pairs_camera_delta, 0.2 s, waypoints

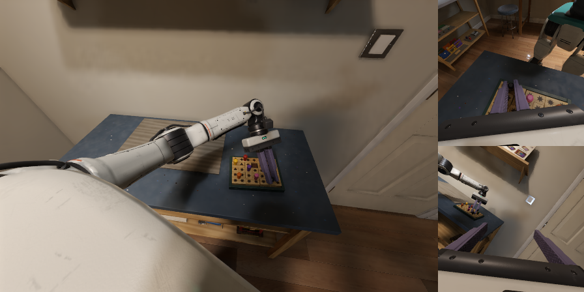R 467 262 138, -5 -66 75, 91 -34 -23, 128. L 191 119 552, 28 96 3, -92 28 -28, 16. Base. Head 33 46. Camera 526, 0 -70 -71

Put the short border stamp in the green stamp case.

R: position x=+0 y=+0 z=+0 rotation rx=+0.0 ry=+0.1 rz=+0.1 | L: position x=+0 y=+3 z=+3 rotation rx=+0.0 ry=+0.0 rz=+0.0 grip=-15 | base forward=+0 left=+0 turn_left=+0.0
